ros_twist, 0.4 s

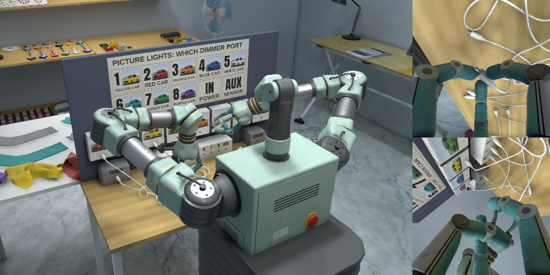R 504 -119 238, 50 69 -53, -86 31 -41, 29, tips 0 28 103, 16 10 147, -17 9 146. L 437 53 118, 13 3 -99, 97 21 13, 14, tips 0 16 132, 12 -7 133, -12 -7 132. Base. Camera -667 623 924, 76 -45 -47, -51 -86 0

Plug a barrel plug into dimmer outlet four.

right_twist: {linear: {x: -0.001, y: 0.036, z: -0.013}, angular: {x: 0.05, y: 0.02, z: 0.07}}
right_gripper: {position: 0.029}
right_thumb: {thumb_x: 0.000, thumb_y: 0.000, thumb_z: 0.000}
right_index: {index_x: 0.000, index_y: 0.000, index_z: 0.000}
right_middle: {middle_x: 0.000, middle_y: 0.000, middle_z: 0.000}
left_twist: {linear: {x: 0.054, y: -0.022, z: 0.030}, angular: {x: 0.01, y: -0.26, z: -0.57}}
left_gripper: {position: 0.011}
left_thumb: {thumb_x: 0.000, thumb_y: 0.000, thumb_z: 0.000}
left_index: {index_x: 0.000, index_y: 0.000, index_z: 0.000}
left_middle: {middle_x: 0.000, middle_y: 0.000, middle_z: 0.000}
cmd_vel: {linear: {x: 0.000, y: 0.000}, angular: {z: 0.000}}
